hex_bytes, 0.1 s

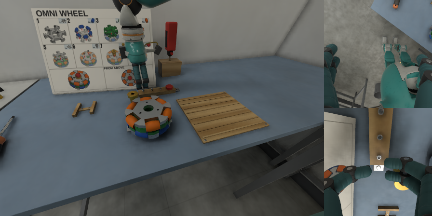R -81 201 367, 0 100 1, 34 1 -94, 18, tips 0 -18 129, 12 17 131, -12 18 131. L -348 -206 -78, 0 100 0, 70 0 71, 126, tips 0 75 145, 12 -74 147, -12 -74 147. Base. Head -46 41. Camera 247, 0 65 76, 100 0 0

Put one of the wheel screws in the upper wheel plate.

80380D8038087FE6F8D97800800800800800800800800800800800800800800800000800800800800800800800800800800800800800800
